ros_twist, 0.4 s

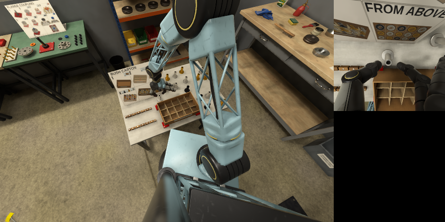R 508 396 94, 3 -5 -100, 57 -82 6, 39, tips 0 -32 176, 30 125 157, 0 30 179, -30 125 156. Base. Head 13 65. Camera 0 218 886, 42 9 -90, 22 -98 0

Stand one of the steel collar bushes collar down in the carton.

twist: {linear: {x: -0.002, y: -0.002, z: -0.046}, angular: {x: 0.00, y: 0.00, z: 0.00}}
gripper: {position: 0.040}
thumb: {thumb_x: 0.000, thumb_y: 0.000, thumb_z: 0.000}
index: {index_x: 0.000, index_y: 0.000, index_z: 0.000}
middle: {middle_x: 0.000, middle_y: 0.000, middle_z: 0.000}
ring: {ring_x: 0.000, ring_y: 0.000, ring_z: 0.000}
cmd_vel: {linear: {x: 0.000, y: 0.000}, angular: {z: 0.000}}
head: {pan: 0.00, tilt: 0.00}
